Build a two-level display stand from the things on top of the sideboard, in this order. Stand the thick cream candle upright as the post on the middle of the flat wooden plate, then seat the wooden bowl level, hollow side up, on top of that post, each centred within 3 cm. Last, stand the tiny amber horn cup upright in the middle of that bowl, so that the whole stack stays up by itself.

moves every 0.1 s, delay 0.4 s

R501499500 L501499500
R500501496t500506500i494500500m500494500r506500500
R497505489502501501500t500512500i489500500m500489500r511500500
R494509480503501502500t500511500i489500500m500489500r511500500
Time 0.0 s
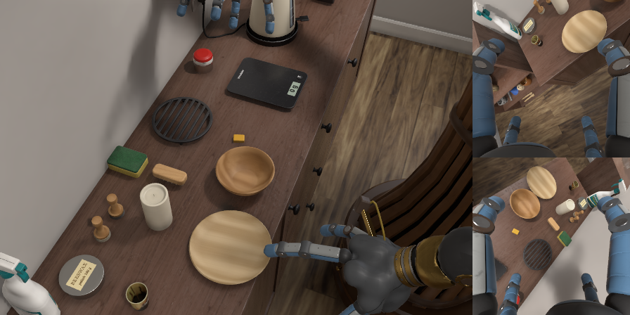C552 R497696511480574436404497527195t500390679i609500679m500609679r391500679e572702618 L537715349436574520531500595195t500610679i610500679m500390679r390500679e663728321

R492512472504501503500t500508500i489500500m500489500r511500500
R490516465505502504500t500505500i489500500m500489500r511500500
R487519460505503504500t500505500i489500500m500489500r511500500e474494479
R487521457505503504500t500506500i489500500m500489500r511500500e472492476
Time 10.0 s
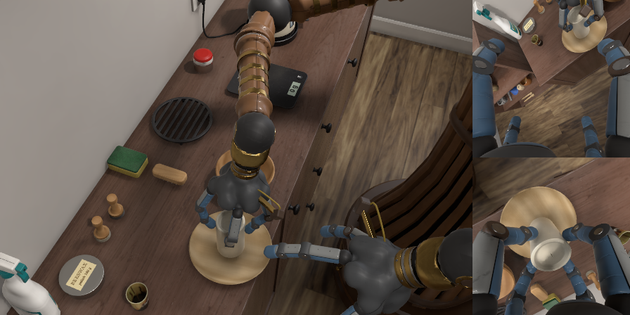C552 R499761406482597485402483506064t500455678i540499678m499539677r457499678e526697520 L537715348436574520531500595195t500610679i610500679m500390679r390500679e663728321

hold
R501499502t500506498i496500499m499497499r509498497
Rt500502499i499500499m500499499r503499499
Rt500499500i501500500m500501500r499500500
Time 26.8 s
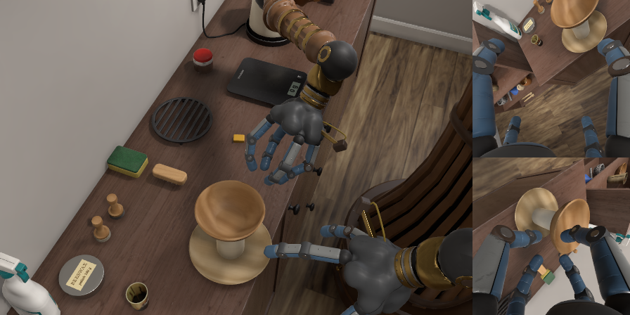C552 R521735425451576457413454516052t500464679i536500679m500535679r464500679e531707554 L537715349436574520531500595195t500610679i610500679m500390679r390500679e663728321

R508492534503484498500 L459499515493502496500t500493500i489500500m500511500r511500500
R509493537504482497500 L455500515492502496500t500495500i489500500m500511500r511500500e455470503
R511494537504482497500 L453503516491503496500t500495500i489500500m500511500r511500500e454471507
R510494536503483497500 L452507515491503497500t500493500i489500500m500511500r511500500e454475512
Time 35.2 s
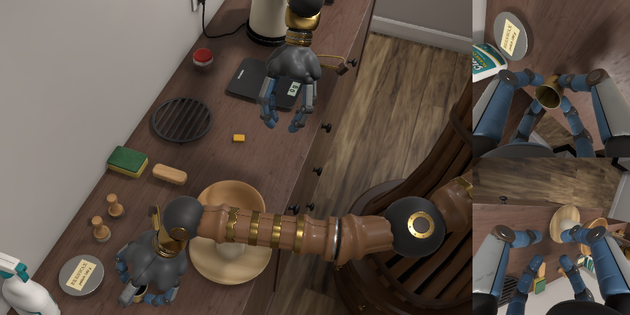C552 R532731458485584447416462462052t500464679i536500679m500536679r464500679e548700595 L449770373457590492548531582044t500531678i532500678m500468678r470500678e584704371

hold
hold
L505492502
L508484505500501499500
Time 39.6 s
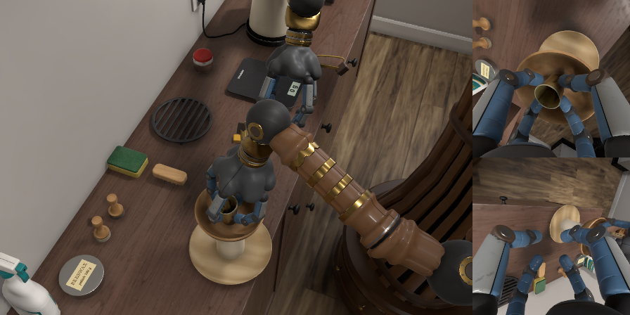C552 R532731458485584447416461462052t500464679i536500679m500536679r464500679e548700595 L499744407473596497563520575043t500531678i533501679m500468678r470500678e598703349

Lt500501500i501500500m500498500r498500500
Lt500502500i502500500m500498500r498500500
L501500499t500503500i503500500m500497500r497500500
Lt500507500i506500500m500494500r491500500
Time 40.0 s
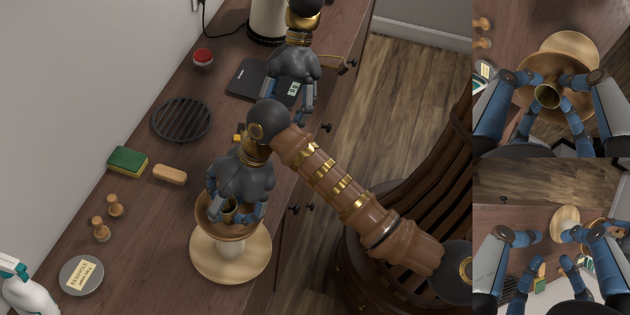C552 R532731458485584447416461462052t500464679i536500679m500536679r464500679e548700595 L499744407473596497563520575046t500533678i534501679m500467678r469501679e598703349

Li506499500m500494500
Lt500505500
hold
L502494500t500501501m500499500r499499500
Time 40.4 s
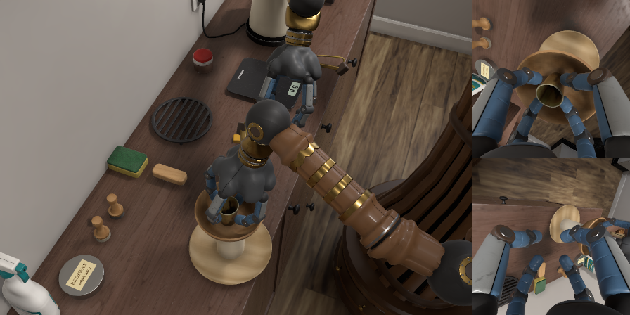C552 R532731458485584447416461462052t500464679i536500679m500536679r464500679e548700595 L499744407473596497563520575051t500535678i537501679m500464678r466501679e598703349

L503486500
L505476500
L506466499
L513461496500500502500e502483492
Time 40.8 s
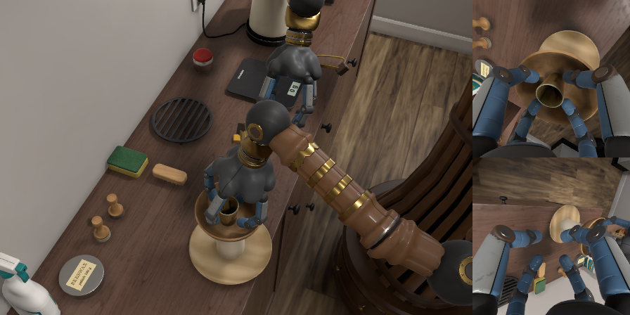C552 R532731458485584447416461462052t500464679i536500679m500536679r464500679e548700595 L499744407474596497563520575063t500541678i542500679m500459678r459501679e598704349

L526463492500500505500e514486480
L538470487500500508500e528483466
L547478484501500509500e538490461
L548484483501500509500e540503466
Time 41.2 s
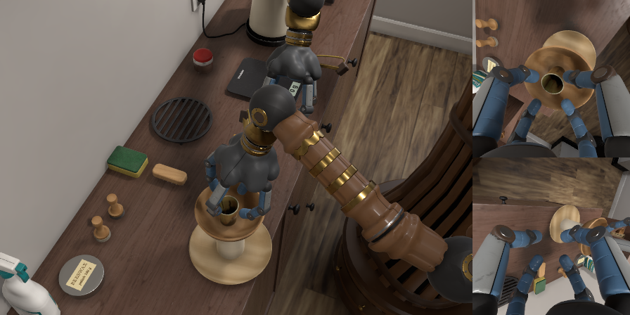C552 R532731459485584447416462462052t500464679i536500679m500536679r464500679e548700595 L500732407473596497563520575063t500542679i542500679m500459678r459500679e597699348

L543488485501500508500e536509474
L533491489500500506500e528510482
L523494493500500503500e518506489
L513496497500500501500
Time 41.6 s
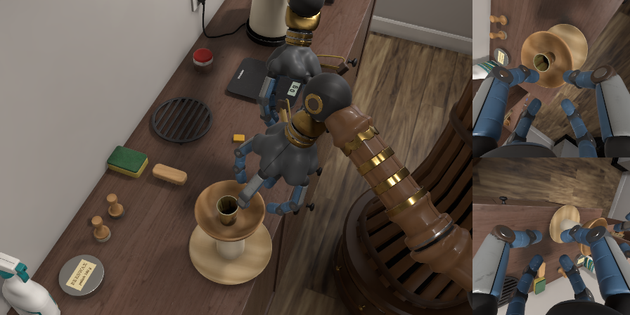C552 R532730458485584447416461462052t500464679i536500679m500536679r464500679e548700595 L517720401461592497560528575063t500542679i542500679m500459678r459500679e609693335

L505498499
L502499500500500500500
hold
hold
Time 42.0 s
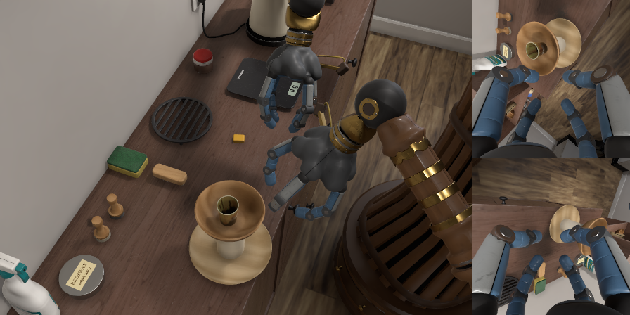C552 R532731458485584447416461462052t500464679i536500679m500536679r464500679e548700595 L529717397453588497557533575063t500542679i542500679m500459678r459500679e622697326

hold
hold
hold
hold
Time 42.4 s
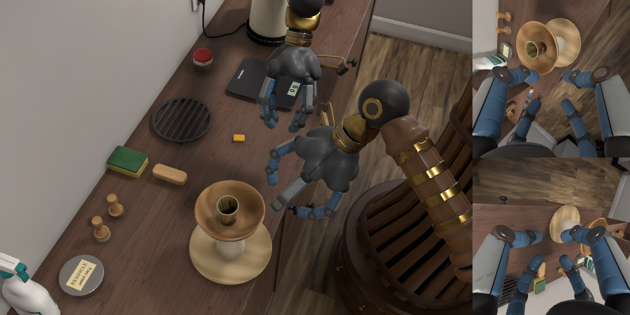C552 R532731458485584447416462462052t500464679i536500679m500536679r464500679e547700595 L529716397453588497557534575063t500542679i542500679m500459678r459500679e623697325

hold
hold
hold
hold
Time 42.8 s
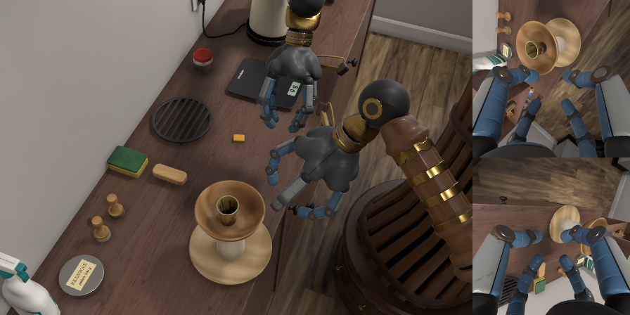C552 R532731458485584447416461462052t500464679i536500679m500536679r464500679e547700595 L530716397453588497557533575063t500542679i542500679m500459678r459500679e623697325

hold
hold
hold
hold
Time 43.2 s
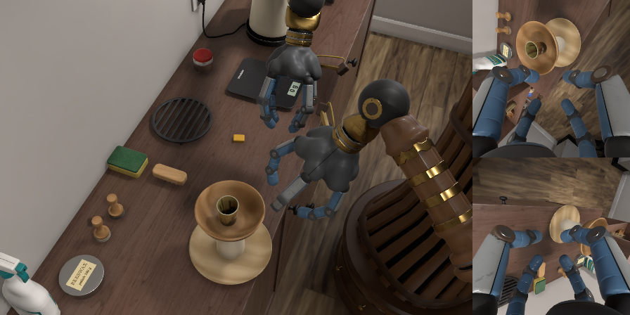C552 R532731458485584447416461462052t500464679i536500679m500536679r464500679e547700595 L530716397453588497557533575063t500542679i542500679m500459678r459500679e623697325

hold
hold
hold
hold
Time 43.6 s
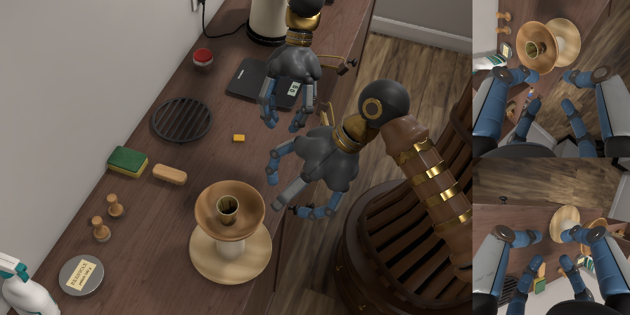C552 R532731458485584447416461462052t500464679i536500679m500536679r464500679e547700595 L530716397453588497557533575063t500542679i542500679m500459678r459500679e623697325

done
